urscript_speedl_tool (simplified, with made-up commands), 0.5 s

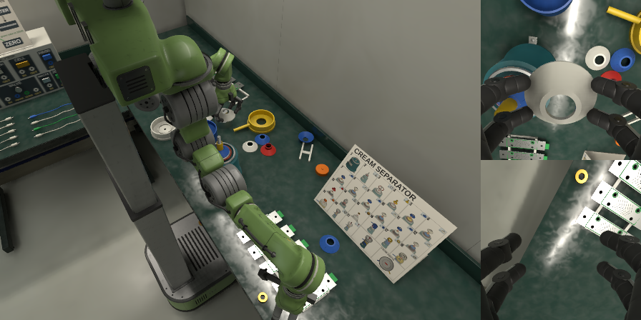R 108 875 229, 0 100 0, 43 0 90, 79, tips 19 -47 147, 18 48 147, -18 48 147, -18 -48 147. L -79 871 973, 0 100 0, 77 0 64, 56, tips 18 36 136, 18 -36 137, -18 -37 137, -18 36 136. Base. Camera 1919, -2 77 64, 100 2 0

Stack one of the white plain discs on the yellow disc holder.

right: speedl(in_tool([0.000, 0.000, 0.000, 0.00, 0.00, 0.00]), a=5)
right: rq_move(96)
right: set_thumb([0.000, 0.000, 0.000])
right: set_index([0.000, 0.000, 0.000])
right: set_middle([0.000, 0.000, 0.000])
right: set_ring([0.000, 0.000, 0.000])
left: speedl(in_tool([-0.053, -0.069, 0.001, 0.00, 0.00, 0.08]), a=5)
left: rq_move(171)
left: set_thumb([0.000, 0.000, 0.000])
left: set_index([0.000, 0.000, 0.000])
left: set_middle([0.000, 0.000, 0.000])
left: set_ring([0.000, 0.000, 0.000])
set_base([0.000, 0.000, 0.000])
